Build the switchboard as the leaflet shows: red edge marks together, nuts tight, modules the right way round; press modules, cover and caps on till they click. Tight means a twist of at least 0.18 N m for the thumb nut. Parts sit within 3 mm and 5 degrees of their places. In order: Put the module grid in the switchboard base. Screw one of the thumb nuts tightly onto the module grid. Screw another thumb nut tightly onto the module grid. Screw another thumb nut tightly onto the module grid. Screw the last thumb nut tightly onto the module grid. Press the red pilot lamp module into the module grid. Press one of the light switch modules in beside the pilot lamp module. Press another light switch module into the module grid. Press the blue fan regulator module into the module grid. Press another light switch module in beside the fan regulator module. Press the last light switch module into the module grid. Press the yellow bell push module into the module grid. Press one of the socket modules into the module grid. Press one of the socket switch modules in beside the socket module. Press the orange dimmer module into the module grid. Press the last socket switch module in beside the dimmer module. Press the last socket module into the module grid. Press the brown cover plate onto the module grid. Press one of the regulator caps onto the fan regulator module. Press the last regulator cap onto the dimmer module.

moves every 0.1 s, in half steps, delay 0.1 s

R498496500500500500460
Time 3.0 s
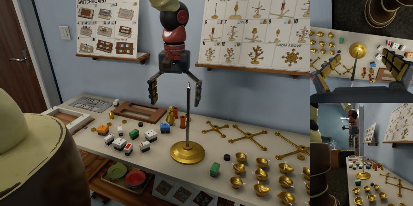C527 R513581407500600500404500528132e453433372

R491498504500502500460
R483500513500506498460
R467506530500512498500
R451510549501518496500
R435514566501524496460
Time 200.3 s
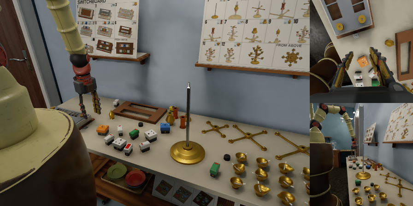C527 R415623474499600500563501577057e411459430

R583498417500484498500
R581498415500482498500
R581496413498482500500
R583496413498482500500
R585496417498484498500
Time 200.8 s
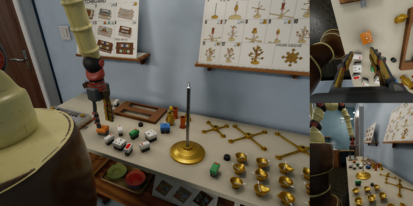C527 R436623453499600500551500586057e425455421

R583498417498484498500
R580498421498482498500
R577500424498484498500
R572502429498486498500
R556508444498488500500
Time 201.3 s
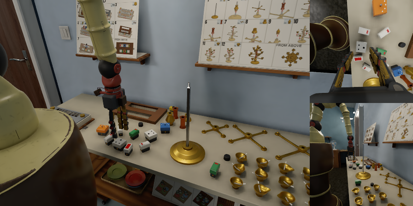C527 R457623433499600500538500593057e441453411

R539512461498490500500
R521514480
R507512493e514514511
R500506500500500498500
R498500500
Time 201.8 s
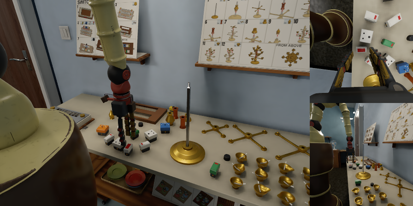C527 R464627427499600500532501595057e450456408

hold
hold
hold
hold
R498498500
hold
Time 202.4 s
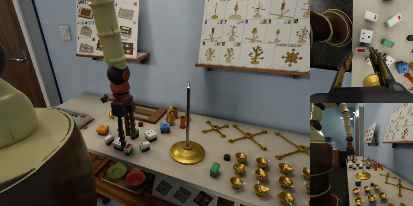C527 R464627427500600500533500595057e450456408

R498498500
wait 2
R498502498
R498510498
R498524498
R500532498
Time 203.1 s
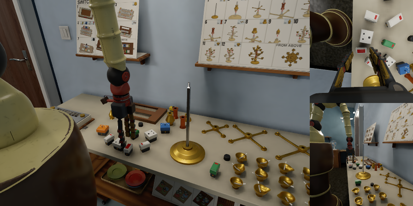C527 R464629427500600500533500595057e450457408

R499536496
R498530498
R495520495
R498508498
hold
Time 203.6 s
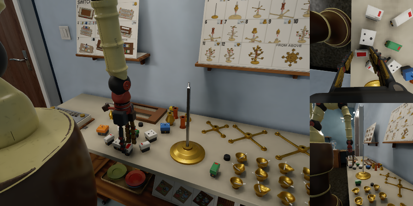C527 R464637426499600500532501595057e453464412

hold
hold
R498498498500500500478
hold
hold
hold
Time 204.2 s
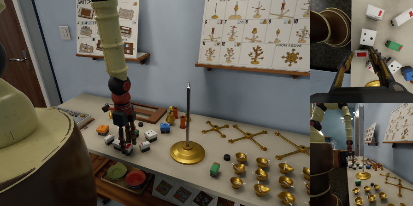C527 R464637426500600500533500595056e454465412

hold
hold
hold
hold
R498492500
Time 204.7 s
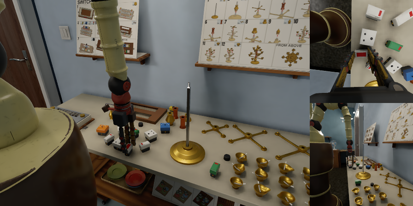C527 R464637426500600500533500595044e454465412

R498484498
R498470498
R500458498
R500454500
R500462500
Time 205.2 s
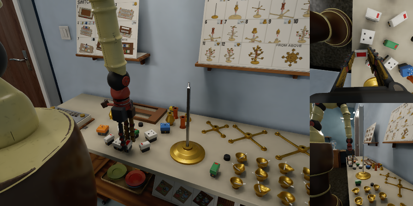C527 R464631426500600500533500595044e452460410

R498476500
R500488500
hold
hold
hold
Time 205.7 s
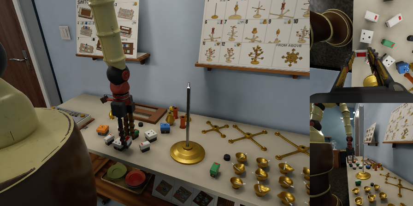C527 R464627426500600500533501595044e450456408

R498488498
R498476500
R493462503
R484456509
R466458524500502500500
